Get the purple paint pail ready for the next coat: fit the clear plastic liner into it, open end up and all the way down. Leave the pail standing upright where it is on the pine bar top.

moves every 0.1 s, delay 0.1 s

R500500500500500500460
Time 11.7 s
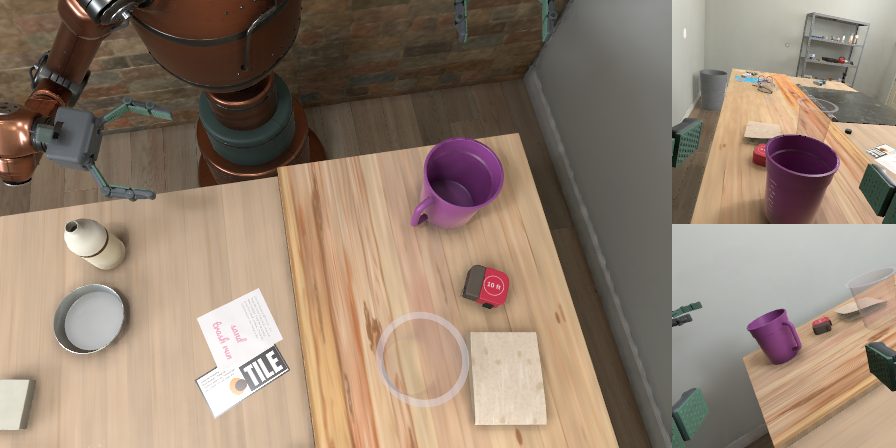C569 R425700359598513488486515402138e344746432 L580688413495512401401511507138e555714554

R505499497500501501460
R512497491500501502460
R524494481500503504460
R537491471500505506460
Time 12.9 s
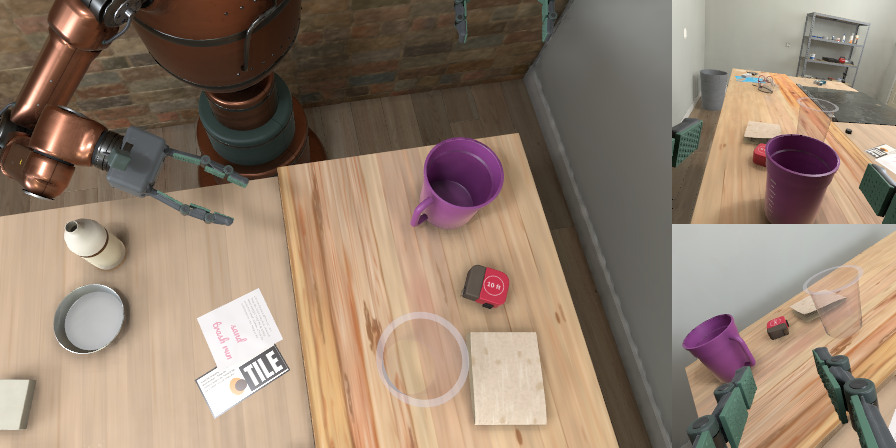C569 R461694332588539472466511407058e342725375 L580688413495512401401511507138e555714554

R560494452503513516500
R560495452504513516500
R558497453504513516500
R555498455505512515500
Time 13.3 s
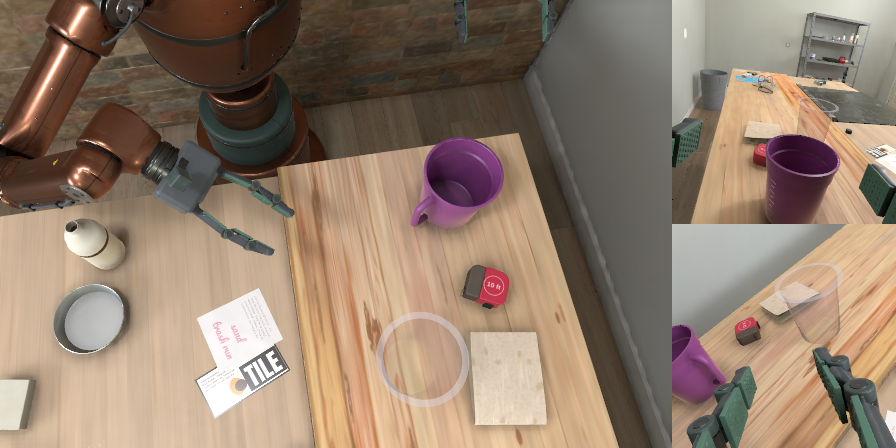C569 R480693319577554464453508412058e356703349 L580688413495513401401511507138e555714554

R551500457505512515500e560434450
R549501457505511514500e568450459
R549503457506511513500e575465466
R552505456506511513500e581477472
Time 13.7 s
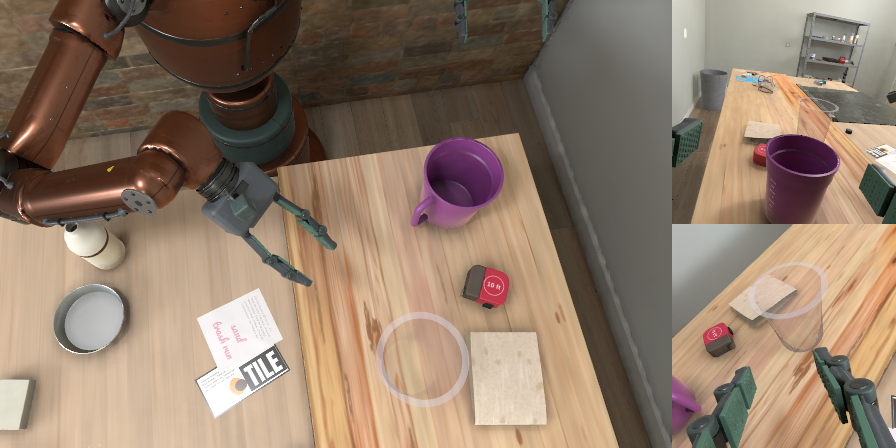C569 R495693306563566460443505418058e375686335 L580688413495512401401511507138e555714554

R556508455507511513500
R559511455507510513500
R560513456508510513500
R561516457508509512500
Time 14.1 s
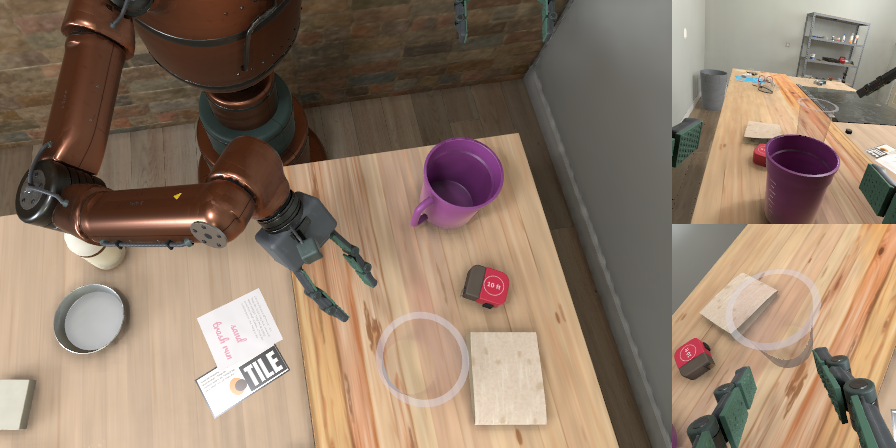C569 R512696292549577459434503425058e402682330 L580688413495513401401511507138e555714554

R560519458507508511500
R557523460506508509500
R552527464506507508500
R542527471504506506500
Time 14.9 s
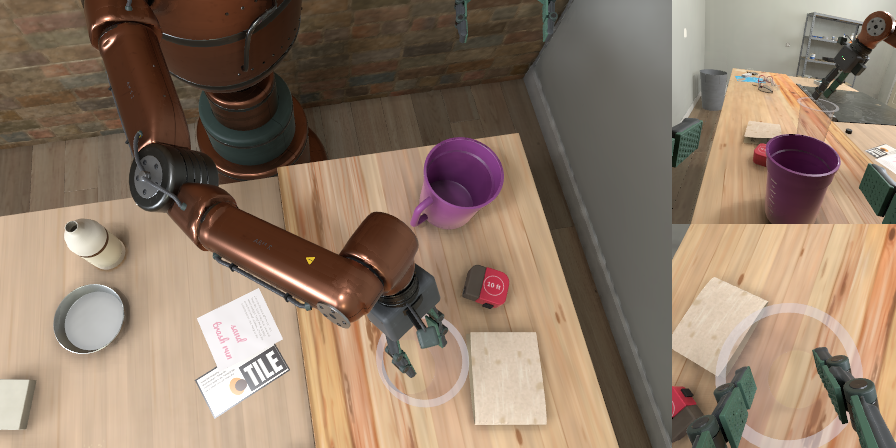C569 R537708275532588464425500434058e441675335 L580688413495513401401511507138e555714554

R502501500
hold
hold
R501506500
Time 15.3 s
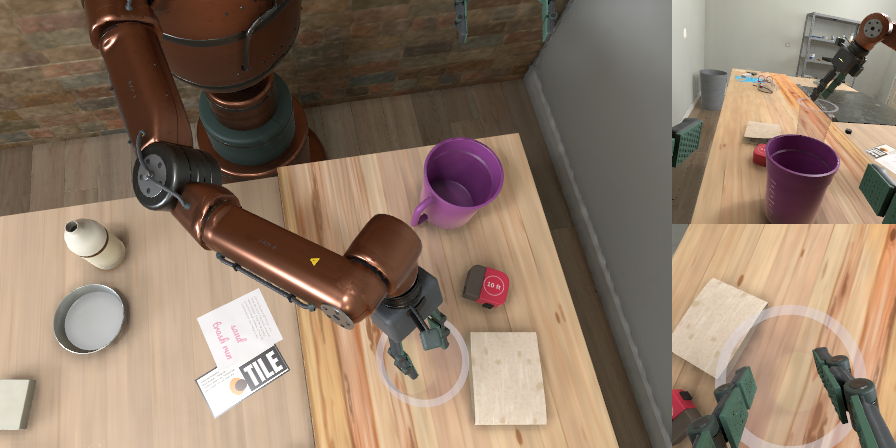C569 R538708275532588464425500434058e441675335 L580688413495512401401511507138e555714554

R502513499
R503522498
R503527497
R503526496
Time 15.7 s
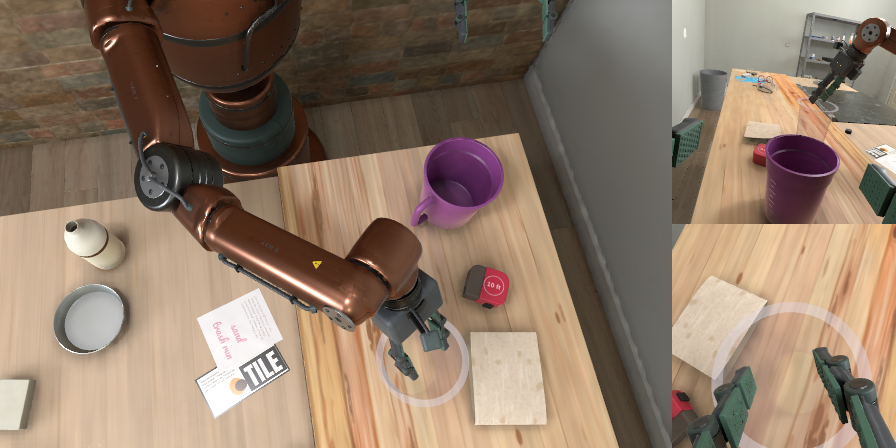C569 R538713274532588464425500434058e442677336 L580688413495512401401511507138e555714554

R503522497500500500540
R502515498500500500540
R501508500500500499540
R500503500500500499540
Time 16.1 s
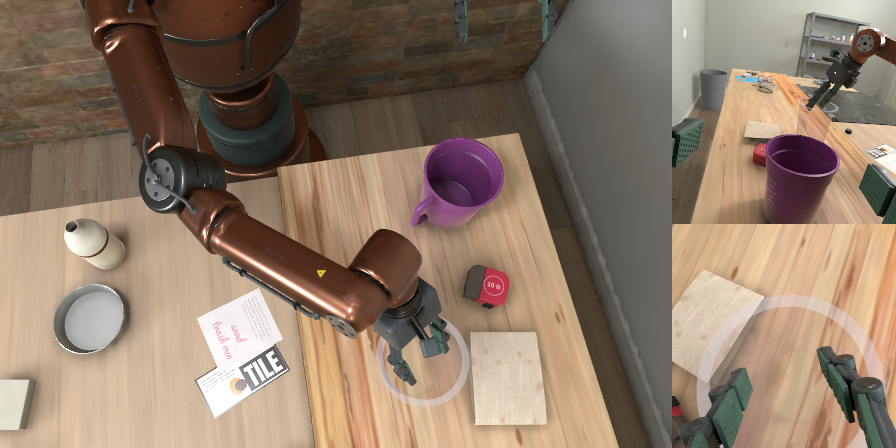C569 R539719273532588464425500434074e442680336 L580688413495512401401511507138e555714554

R499500501500500500533
R499499500500500500500
hold
hold
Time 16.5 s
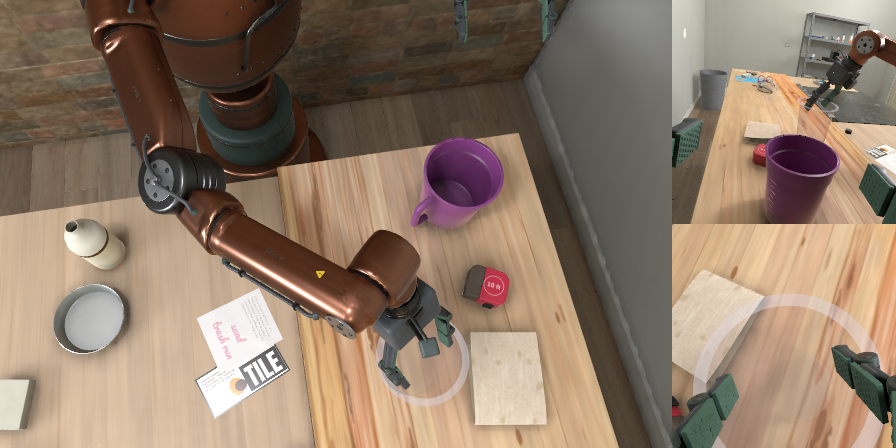C569 R539719273532588464425500434104e442680336 L580688413495512401401511507138e555714554

hold
R500500500
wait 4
R500490502
R501479504
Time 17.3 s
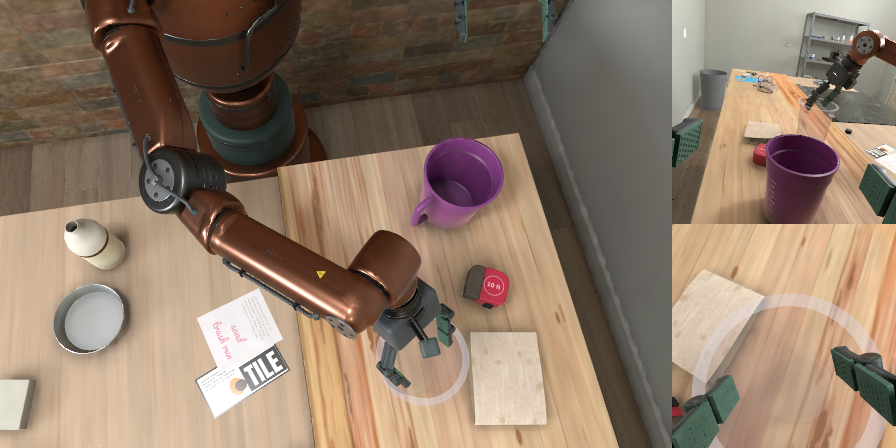C569 R539719273532588464425500434104e442680336 L580688413495512401401511507138e555714554

R502461507
R503447510500499500500
R504437515500497500500e508471501
R506432520500495500500e509468502
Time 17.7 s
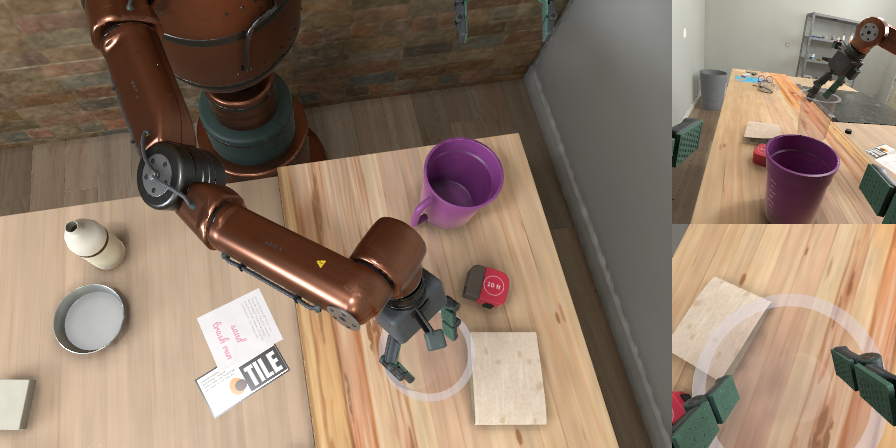C569 R540706276533587464426500433104e443674336 L580688413495512401401511507138e555714554

R507431527500493500500e510470503
R509433533500492500500
R512438541500491500500
R514444548500490500500
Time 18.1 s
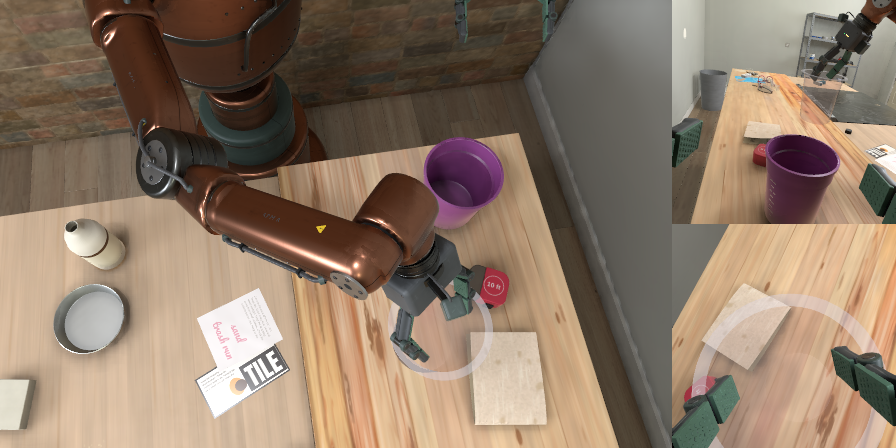C569 R542686284535587466431500428104e446665337 L580688413495512401401511507138e555714553

R517453556500489500500
R519462562500488500500
R520472567500488501500
R521480570500487501500
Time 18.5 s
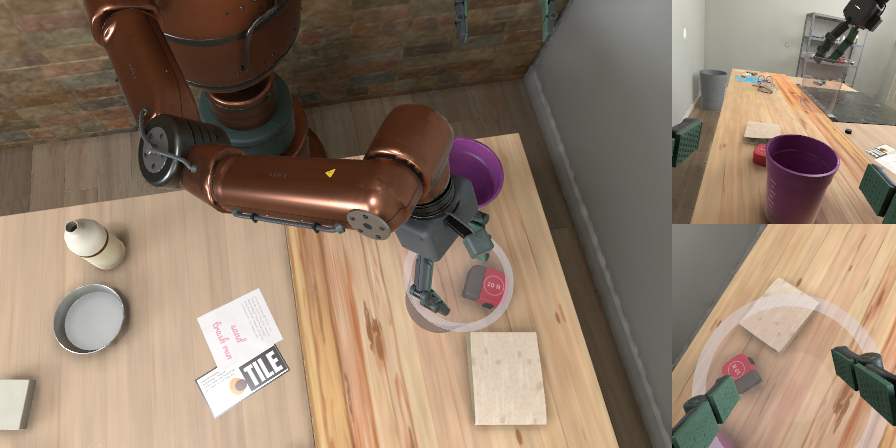C569 R547674302539587470440500420104e449660338 L580688413494512401401511507138e555714553

R522488572500488500500e517503508
R522494573501488500500e518507509
R522498574501488500500e519509510
R522500573501488500500e523506512
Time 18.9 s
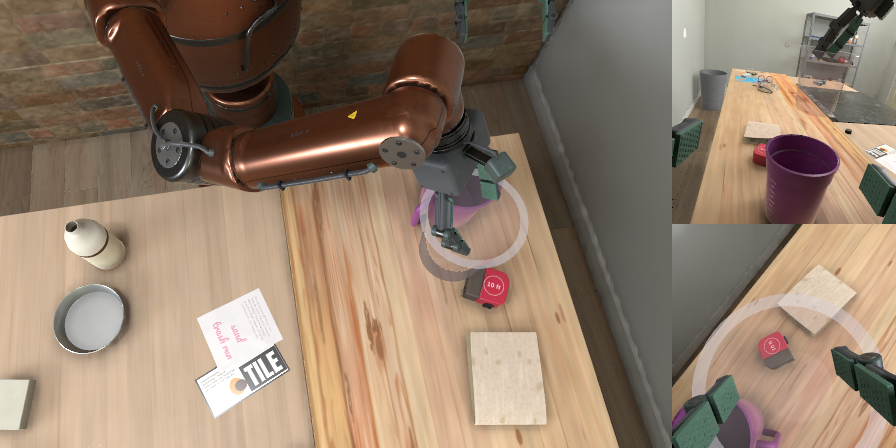C569 R554671323542587475450500413104e453662341 L580688413495512401401511507138e555714554

R522501573500489500500e523505513
R522503573500490500500e525506515
R521506571500492500500
R519509565501493500500
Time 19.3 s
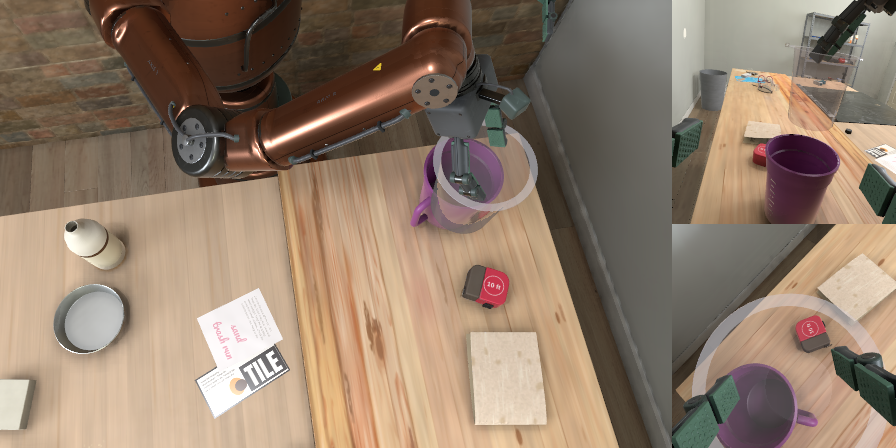C569 R560672345545587479459499409104e460663345 L580688413495512401401511507138e555714554

R515512552
R511513538
R506510522
hold
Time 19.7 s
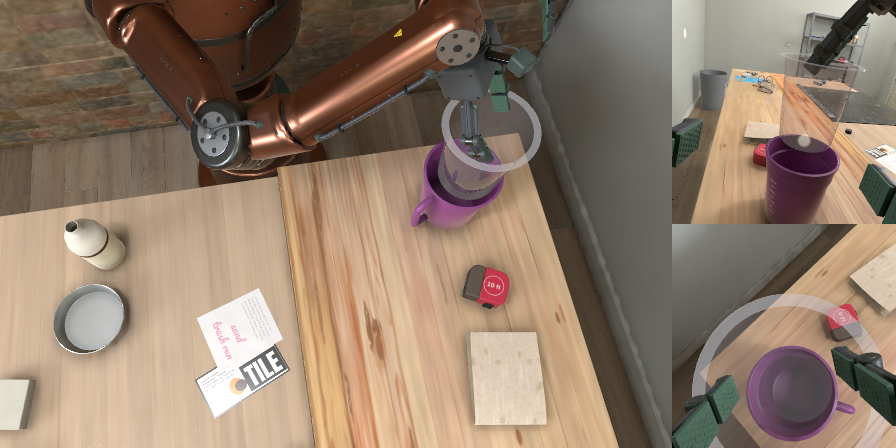C569 R564675358545587481463499407104e465666348 L580688413495512401401511507138e555714554

hold
hold
hold
R500509501
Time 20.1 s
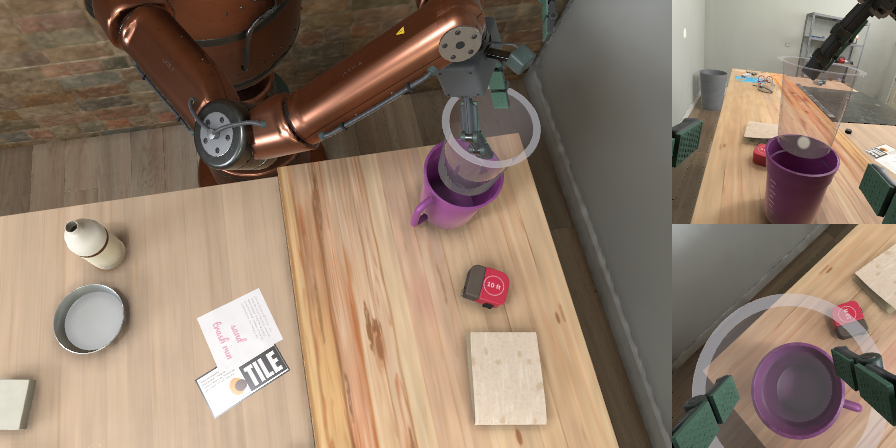C569 R564676359545587482463500407104e465666349 L580688413495512401401511507138e555714554

R500519501
R500536501500500501500
R499549501
R499559501e490539496
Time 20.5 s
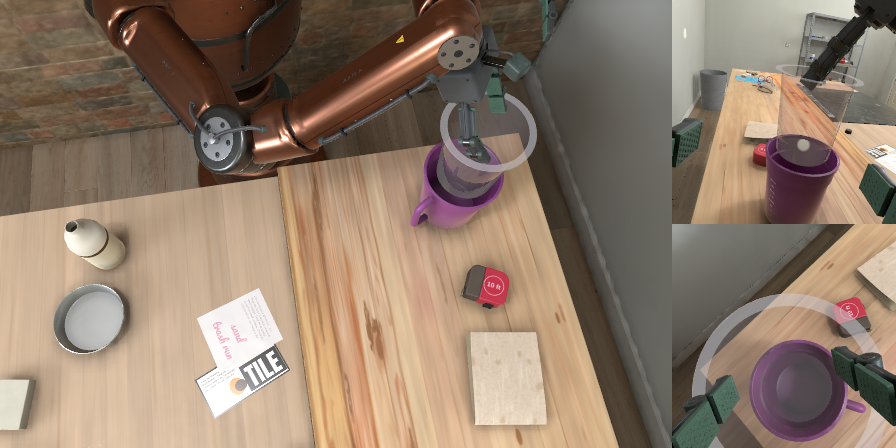C569 R565684360545588482463500407104e464671348 L580688413495512401401511507138e555714554

R499565501
R499567500501500500500
R499566500
R499558500
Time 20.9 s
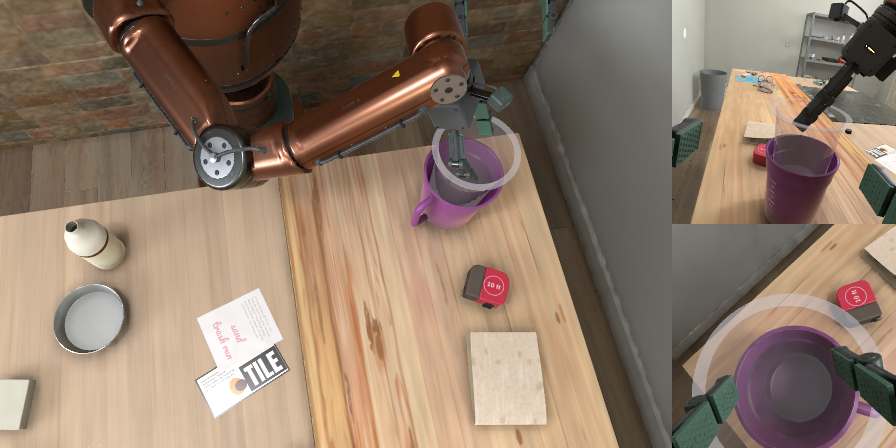C569 R565703360545588482463500407104e461683347 L580688413495512401401511507138e555714554

R499548501
R499535501
R500526501
R500519500
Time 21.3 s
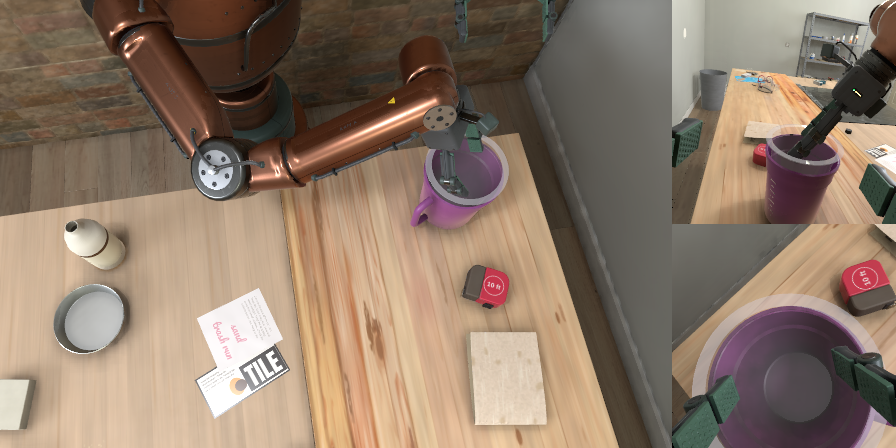C569 R564716360545588482463500407104e458690347 L580688413495512401401511507138e555714554

R500516500
R499511500
hold
hold
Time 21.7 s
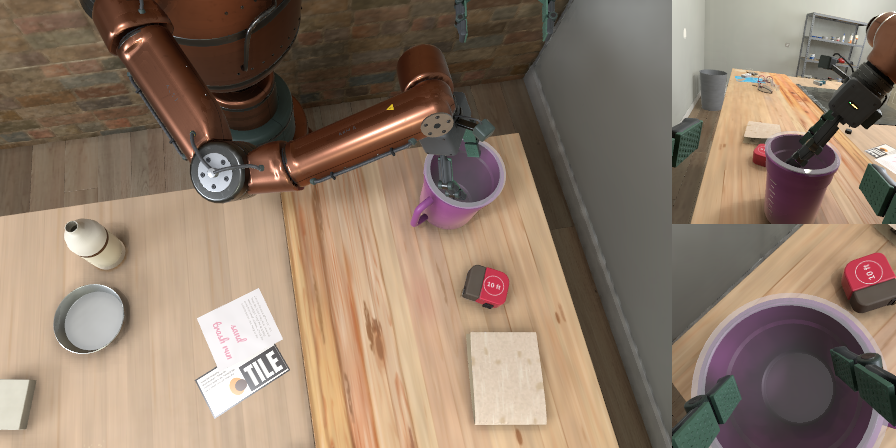C569 R565719360545588482463500407104e457692347 L580688413495512401401511507138e555714554

hold
hold
hold
R500502499500500500490
R500502499500500500490
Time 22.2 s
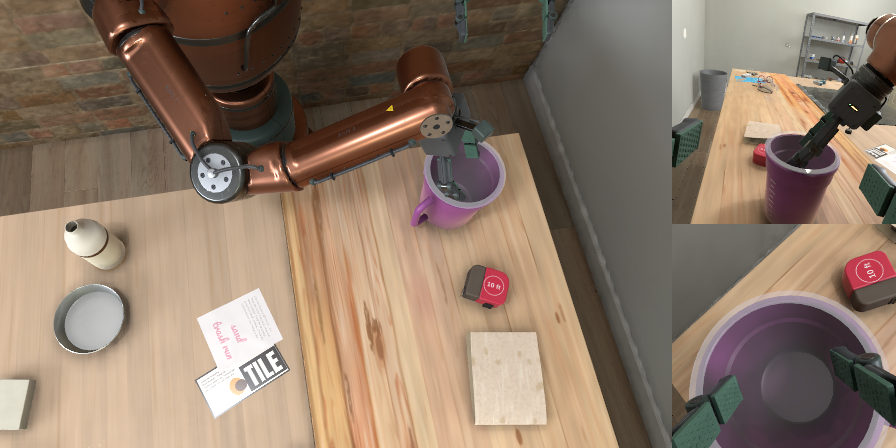C569 R565720360545588483463500407104e457692347 L580688413495512401401511507138e555714554

R500502499500500500490
R500500499500500500470
hold
hold
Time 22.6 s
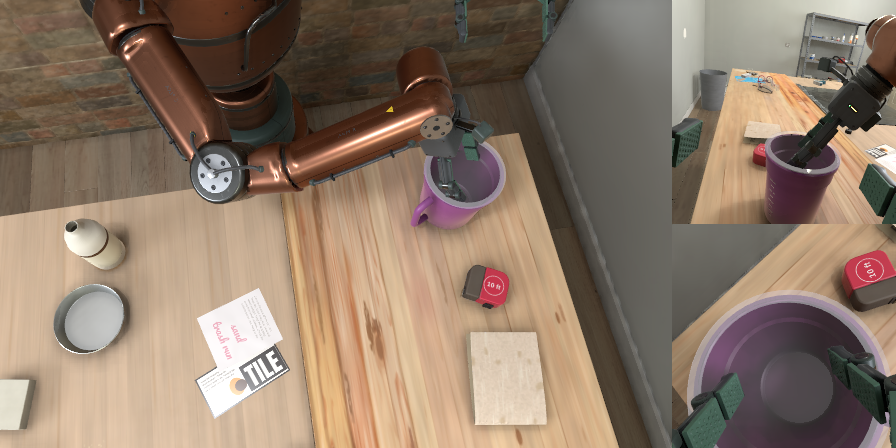C569 R565720360545588483463500407090e457692347 L580688413495512401401511507138e555714554

hold
hold
hold
hold
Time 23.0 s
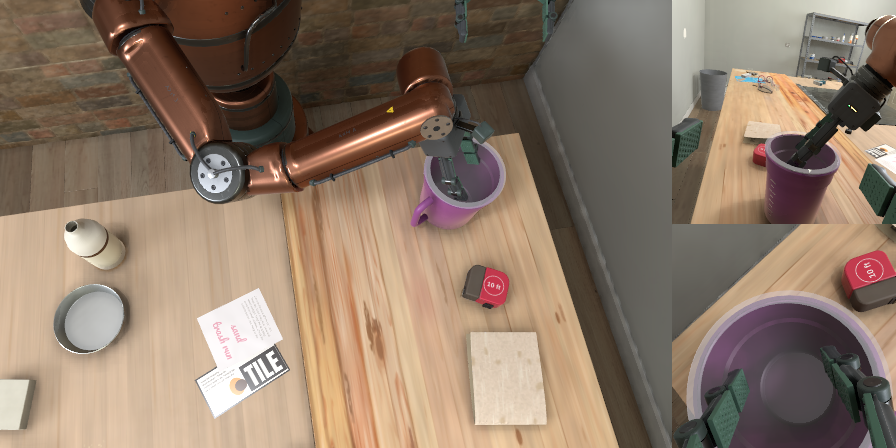C569 R565720360545588483463500407072e457692347 L580688413495512401401511507138e555714554

R498495501
R497486501
R493471503e502489498
R489456505e503481497
R482445508500500500540e502476495
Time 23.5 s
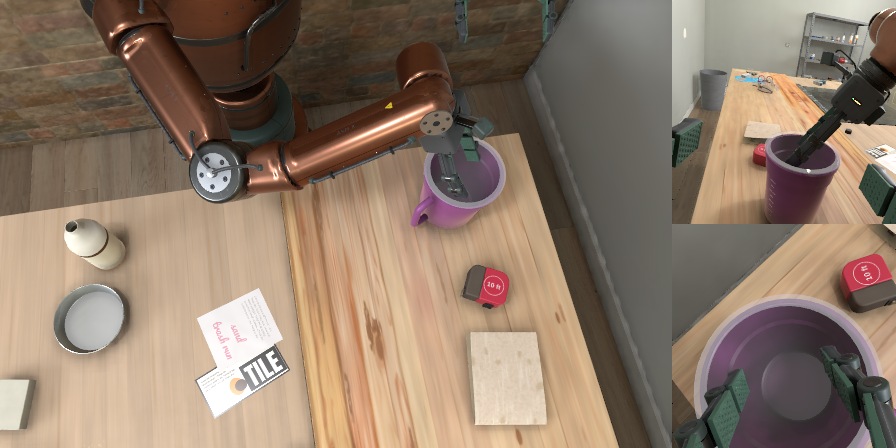C569 R563714360545588483463501407072e457690346 L580688413495512401401511507138e555714554

R475439511500500500540
R468440513500500501540e494465489
R463444515500500501540e485454484
R464452514500500501540e482453484
